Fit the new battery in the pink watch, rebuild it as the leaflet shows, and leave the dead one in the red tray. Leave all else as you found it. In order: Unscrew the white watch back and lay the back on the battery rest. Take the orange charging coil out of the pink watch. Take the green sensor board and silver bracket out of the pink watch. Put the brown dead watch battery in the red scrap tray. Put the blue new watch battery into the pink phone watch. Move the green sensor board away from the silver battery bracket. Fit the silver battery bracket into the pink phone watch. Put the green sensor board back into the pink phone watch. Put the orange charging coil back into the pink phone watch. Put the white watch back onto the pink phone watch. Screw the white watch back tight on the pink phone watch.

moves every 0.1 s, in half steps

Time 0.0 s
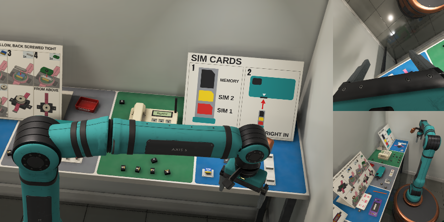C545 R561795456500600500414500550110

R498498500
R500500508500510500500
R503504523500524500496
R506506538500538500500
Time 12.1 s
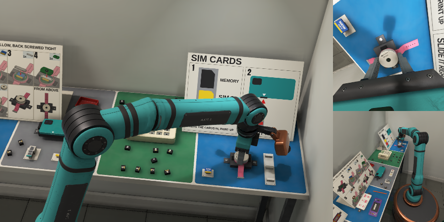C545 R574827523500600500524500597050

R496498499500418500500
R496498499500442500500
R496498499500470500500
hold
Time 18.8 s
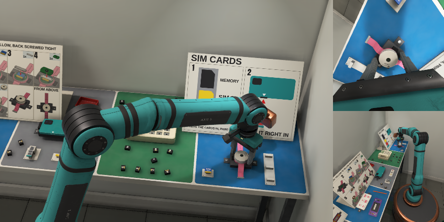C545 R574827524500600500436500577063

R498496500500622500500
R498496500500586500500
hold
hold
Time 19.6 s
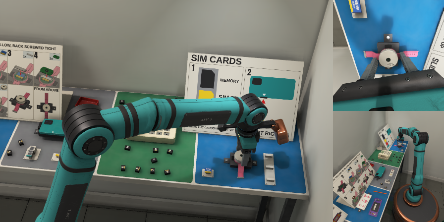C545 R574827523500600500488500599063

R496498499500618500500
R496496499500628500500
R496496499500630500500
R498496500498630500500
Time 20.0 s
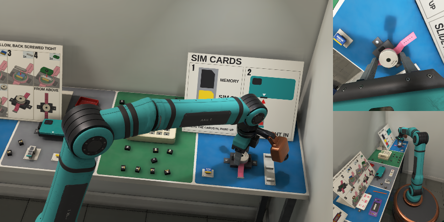C545 R574827523500600501561500579063

R498496500498628500500
R498496500500628500500
R498496500500628500500
R498496498500626500500
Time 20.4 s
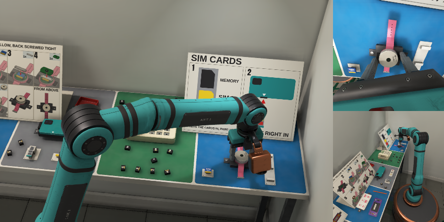C545 R573827523500600500599500514063

R498498500500608502500
R498498500500584500500
R498498500500550500500
R496496499500524500500
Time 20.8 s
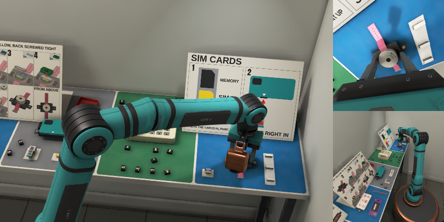C545 R574827523500600500592500460063

hold
hold
R498498500
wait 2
R498496500500500500460
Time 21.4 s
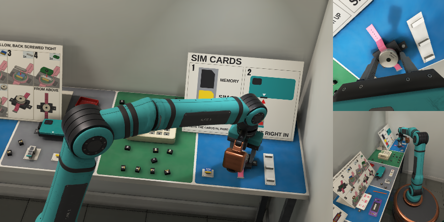C545 R573827523500600500590500457063

R498496500500500500460
R498496500500500500460
R498496500500500500490
R498496500500500500490
R498496500500500500490
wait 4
R498496500500492500500
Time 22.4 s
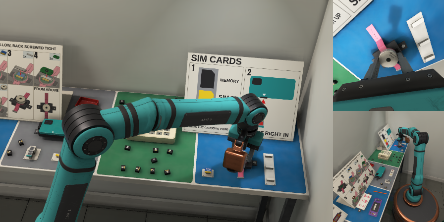C545 R573827523500600500590500457049

R498494500500482500500
R498494500500470498500
R498492500500460498500
R498492500500450500500
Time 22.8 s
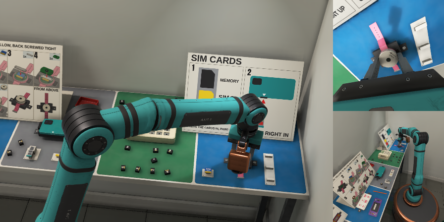C545 R573827523500600500596500471049

R498492500500436500500
R498492500500412498500
R498492500500390498500
R498492500500374498500
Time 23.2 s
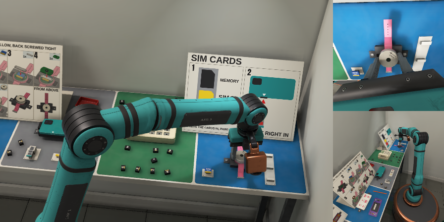C545 R574827523500600500598500519049

R498492500500368500500
R498492500500366500500
R498492500500368500500
R496492499500386500500
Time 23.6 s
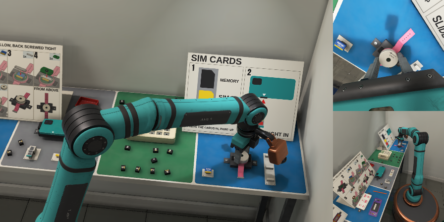C545 R574827523500600500555500583049

R496492499500412500500
R496492499500448500500
hold
hold
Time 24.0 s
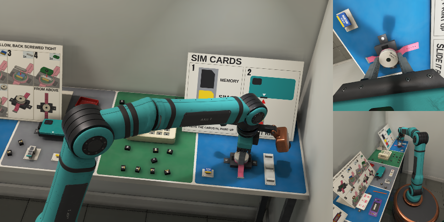C545 R574827523500600500518500598049

R496492499500498500500
hold
hold
hold
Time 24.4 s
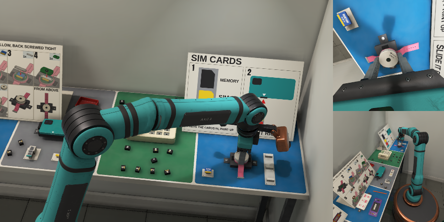C545 R574827523500600499517500598049

R498492500502478500500
R498492500502452500500
R498492500500418500500
R498492500500392500500
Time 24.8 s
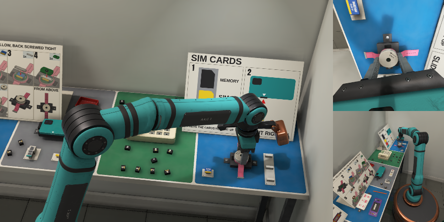C545 R574827523500600499485501599049

R498492500502376500500
R498494500502368500500
R498494500500366500500
R496494499500370500500
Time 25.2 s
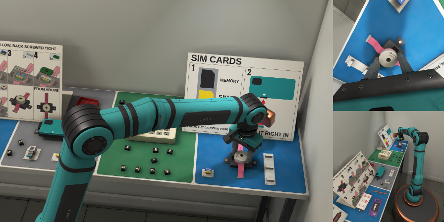C545 R574827524500600500420501559049

R496494499500388500500
R496494499500414500500
R498494500500448500500
hold
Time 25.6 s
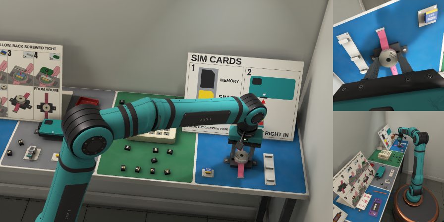C545 R574827524501600500401501516049

hold
R498494500500498500500
hold
hold
R498494500500478500500
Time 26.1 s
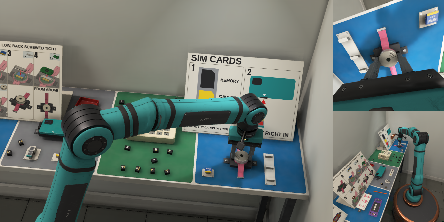C545 R574827524500600500401500514049

R498494500500452500500
R498494500500416500500
R498494500500390500500
R496494499500374500500
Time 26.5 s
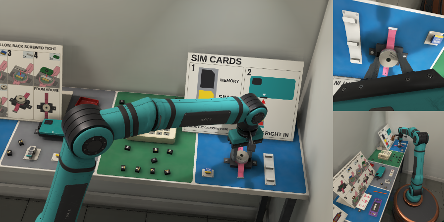C545 R574827524500600500407500463049

R496494499500368500500
R496494499500368500500
R496494499500370500500
R496494499500388500500
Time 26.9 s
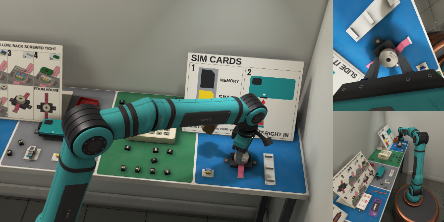C545 R574827524500600500452500412049

R496494499500414500500
R496494499500448500500
hold
hold
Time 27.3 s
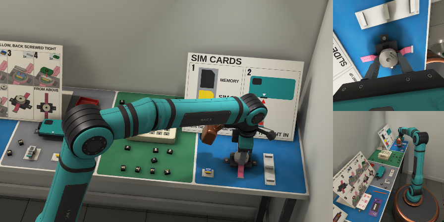C545 R574827524500600500490500401049

hold
hold
R496492499
hold
R496490499
R496488499
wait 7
R496492499
R496496499500500500514
R496496499500500500513
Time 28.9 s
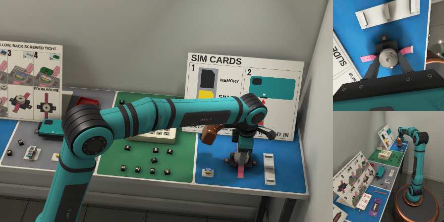C545 R573827524500600500490500400061

hold
hold
R500500500500506500500
R500498500500522500500
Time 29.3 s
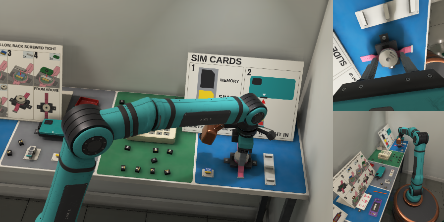C545 R573827524500600500488500401062

R498498500500546500500
R498498500500578500500
R496498499500606500500
R498498500500622498500
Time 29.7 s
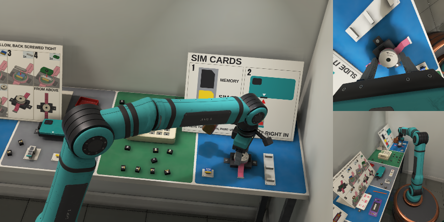C545 R574827524500600500444500417062

R498498500500628498500
R498496500500628498500
R496496499502630500500
R496496499502630500500
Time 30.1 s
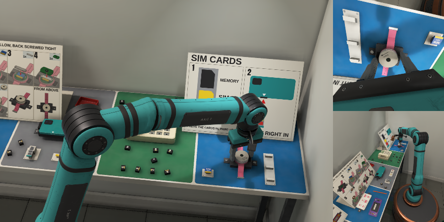C545 R574827524500600500402500480062

R496496499500630500500
R498498500500628498500
R498498500500628498500
R498498500500628498500
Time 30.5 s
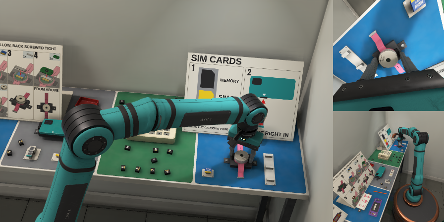C545 R574827524500600500411500546062

R498496500500630500500
R498496500500630500500
R498496500500622500500
R498496500498586500500
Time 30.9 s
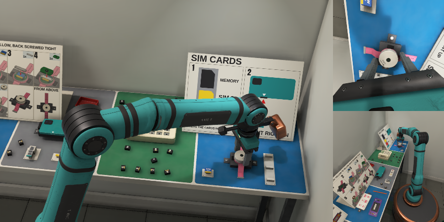C545 R574827523500600500476499597062

hold
hold
R498498500500502498500
hold
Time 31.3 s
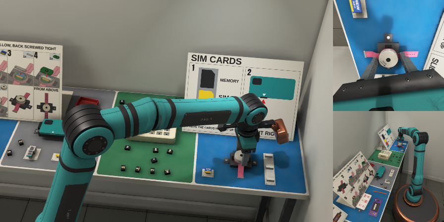C545 R574827523500600500488500599062

hold
hold
R496496499500542500500
R496496499500586500500
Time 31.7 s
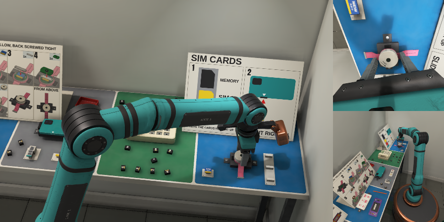C545 R574827523500600500500500600062

R498496500500618500500
R498498500500628500500
R498498500500628500500
R498498500500630500500
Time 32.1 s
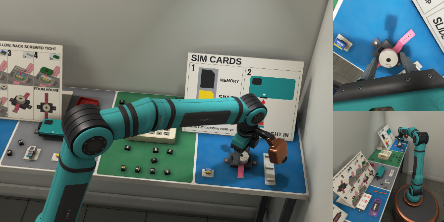C545 R574827523500600500568500573062

R498496500500630500500
R498496500500630500500
R498496500500628500500
R498496500500624502500
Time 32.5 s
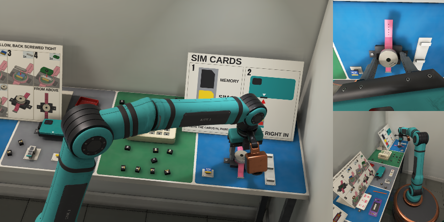C545 R574827523501600500600499504062

R498498500500606502500
R498498500500584502500
R498498500500550500500
R498496500500524500500
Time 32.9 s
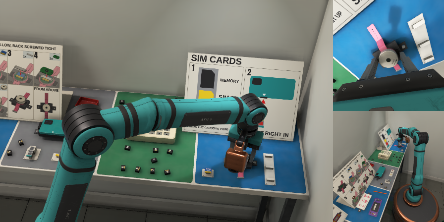C545 R574827524500600500591500459062

hold
hold
hold
R496496499500500500460
R496496499500500500460
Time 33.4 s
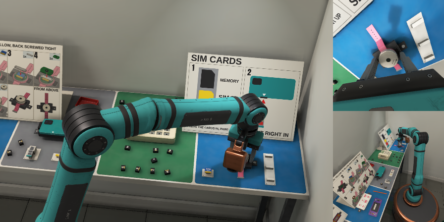C545 R574827524500600500590500457059

R498496500500500500460
R498498500500500500490
R498498500500500500490
R498498500500500498490
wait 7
R498496500500492500500
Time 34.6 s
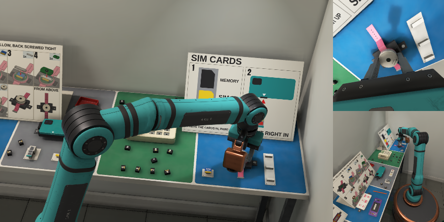C545 R573827523500600500590500457049

R498494500500482500500
R498494500500470500500
R498492500500460500500
R498492500500450500500
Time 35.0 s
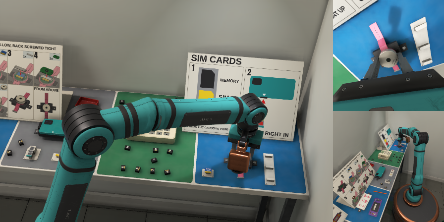C545 R573827523500600500596500471049

R498492500500438500500
R498492500500412500500
R498492500500388500500
R498492500500374500500
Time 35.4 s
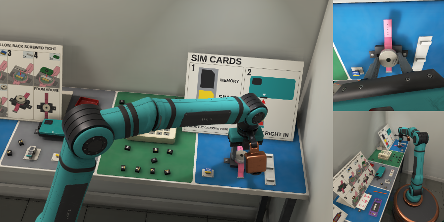C545 R574827523500600500599500510049

R498492500500368500500
R498492500500366500500
R498492500500368500500
R498492500500388500500
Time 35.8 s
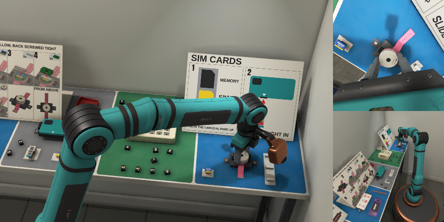C545 R574827523500600500555500584049

R498492500500412500500
R498494500500448500500
R498494500500474500500
hold
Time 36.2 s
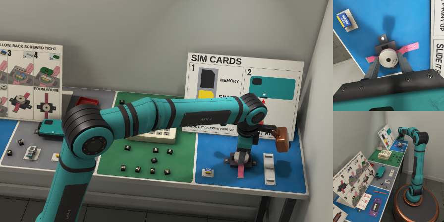C545 R574827523500600500518500598049

hold
hold
R498492500500478500500
R498492500500452500500
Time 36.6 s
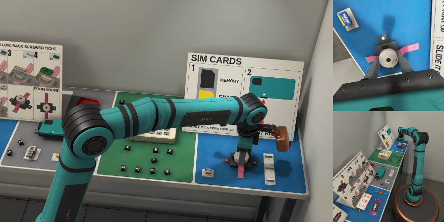C545 R574827523500600500515500599049

R498492500500418500500
R498492500500392500500
R498492500500374500500
R498494500500368500500
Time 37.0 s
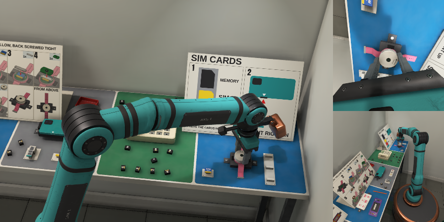C545 R574827523500600500458500591049

R498494500500366500500
R498496500500370500500
R498498498500390500500
R498498498500414500500
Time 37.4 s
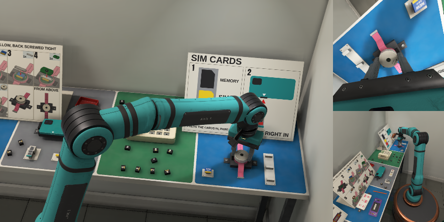C545 R574826524501600500407501536049

R496498499500448500500
hold
hold
R498496500
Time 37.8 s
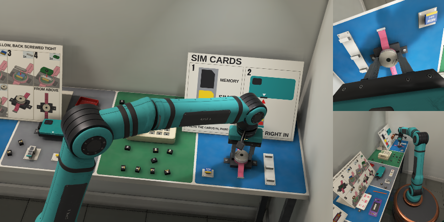C545 R574826524501600500401501514049

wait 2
R498494500
R498492500
R498488500
R496484499
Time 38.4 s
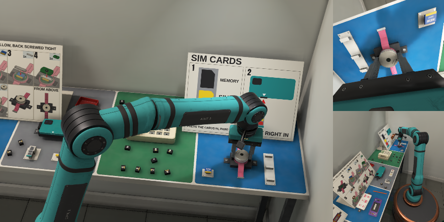C545 R574826524500600500401501514049

R496480499
R498478500500498500500
R498476500500492500500
R498478500500484500500
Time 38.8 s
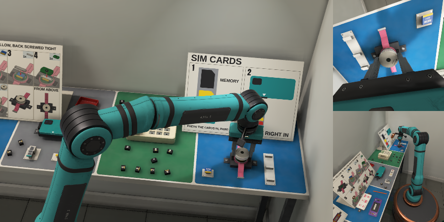C545 R574823524501600500401501514049

R496482499500472500500
R492486500500462500500
R487490503500456500500
R482492506500454500500
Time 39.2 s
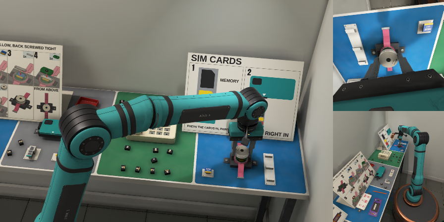C545 R573821524500600500400500496049

R476494507500454500500
R472494508500454502500
R467494511500454502500
R464496512500454500500
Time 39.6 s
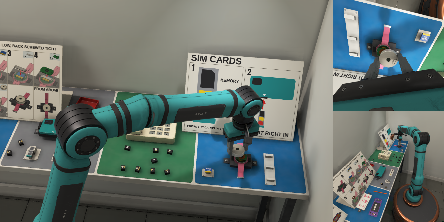C545 R569820525500600500406500466049

R462498512500454500500
R460498511500454500500
R458498513500454500500
R456498514500454500500
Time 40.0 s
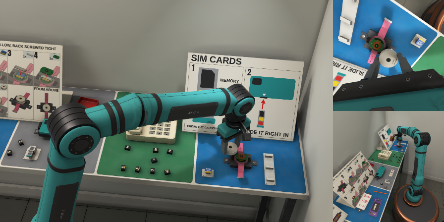C545 R562820527500600500419500441049

R456502514500454500500
R458504515500454500500
R460504513502454502500
R460504513500454502500
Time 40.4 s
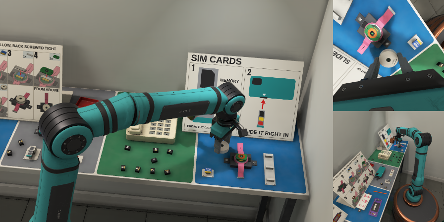C545 R556821530501600500436500423049

R464504512500454500500
R467506509500454500500
R472506508500454500500
R476504507500454500500
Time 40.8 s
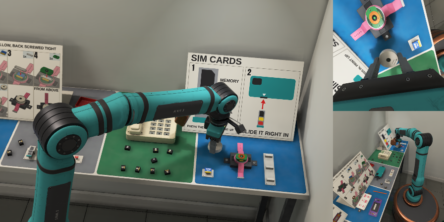C545 R550823532500600500463500407049

R480504506500454500500
R487504503500458500500
R491502502500470500500
R496500501
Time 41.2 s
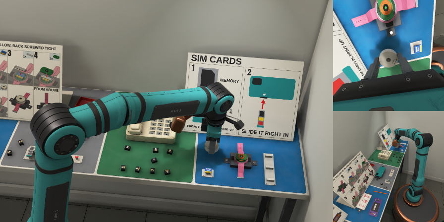C545 R548823533500600500485500401049

hold
hold
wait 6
R498510500
R498520500
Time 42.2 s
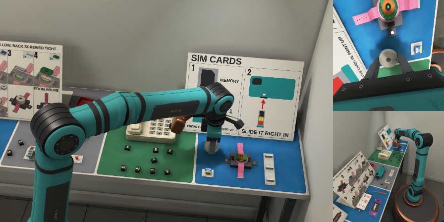C545 R547824533500600500489500401049

R496530499
R496530499
R496528499
R498524500
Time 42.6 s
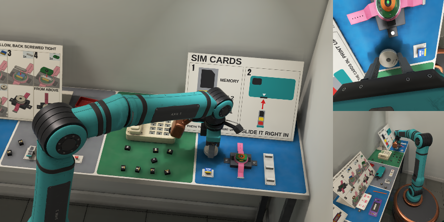C545 R547829533500600500489500401049

R498516500
R498510500
hold
R498504500
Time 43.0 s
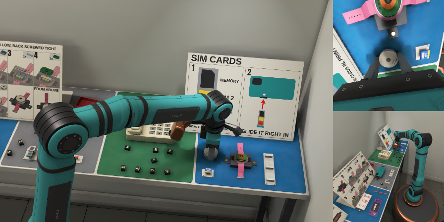C545 R547832533500600500489500401049

hold
hold
R498498500
R498498500500500500515
R498498500500500500513
